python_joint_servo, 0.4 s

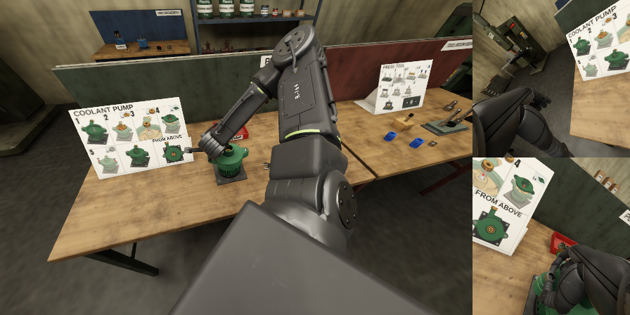R joints -44 121 10 131 38 -67 143, 436 -373 121, 17 3 -98, 55 -83 7, 6, tips 15 26 90, 16 50 92, 6 37 52, -9 35 48, -18 35 43. L joints 104 37 -91 105 68 -81 69, 560 103 305, 0 0 -100, -100 0 0, 81, tips 13 10 103, 18 -89 104, 3 -90 105, -11 -90 102, -24 -88 86. Torso joints 749. Base. Head -56 48. Camera 100 -66 598, 38 -56 -74, -83 -56 0
right.servo_j([-0.761, 2.116, 0.173, 2.284, 0.664, -1.173, 2.502])
right.gripper.move(0.006)
right.move_thumb(0.015, 0.026, 0.090)
right.move_index(0.016, 0.050, 0.092)
right.move_middle(0.006, 0.037, 0.052)
right.move_ring(-0.009, 0.035, 0.048)
right.move_little(-0.018, 0.035, 0.043)
left.servo_j([1.817, 0.652, -1.583, 1.829, 1.193, -1.411, 1.209])
left.gripper.move(0.081)
left.move_thumb(0.013, 0.010, 0.103)
left.move_index(0.018, -0.089, 0.104)
left.move_middle(0.003, -0.090, 0.105)
left.move_ring(-0.011, -0.090, 0.102)
left.move_little(-0.024, -0.088, 0.086)
torso.move(0.749)
base.move(0.000, 0.000, 0.000)
head.move(-0.970, 0.830)

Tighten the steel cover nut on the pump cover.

right.servo_j([-0.825, 2.139, 0.247, 2.273, 0.737, -1.255, 2.601])
right.move_thumb(0.014, 0.024, 0.090)
right.move_index(0.016, 0.051, 0.092)
right.move_middle(0.006, 0.037, 0.053)
right.move_ring(-0.009, 0.034, 0.047)
right.move_little(-0.018, 0.034, 0.043)
left.servo_j([1.817, 0.654, -1.583, 1.832, 1.194, -1.411, 1.211])
head.move(-0.969, 0.830)
